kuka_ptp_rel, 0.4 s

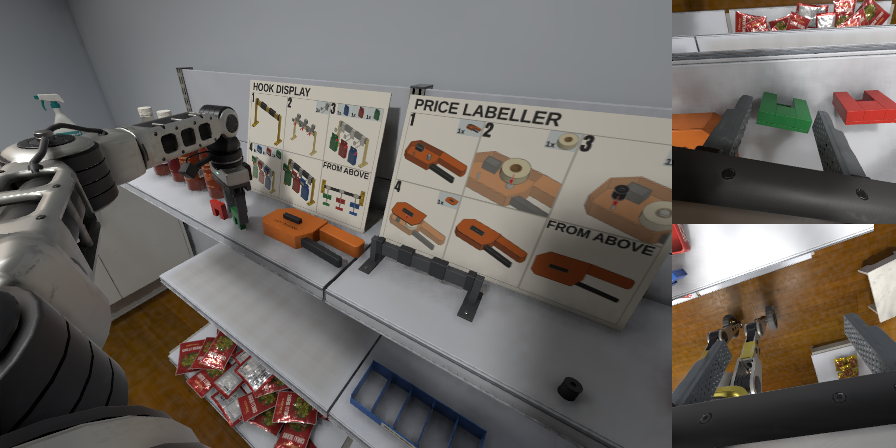R joints 134 67 -105 92 -71 115 -152, 389 -383 244, 0 0 -100, 0 -100 0, 110. L joints 98 76 -99 57 92 -90 149, 406 622 36, 0 1 -100, 20 98 1, 60. Torso joints 481. Base. Head 41 32. Camera 108 58 376, 64 55 -53, 65 -76 0

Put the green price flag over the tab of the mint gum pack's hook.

L: GRIP(39.7)
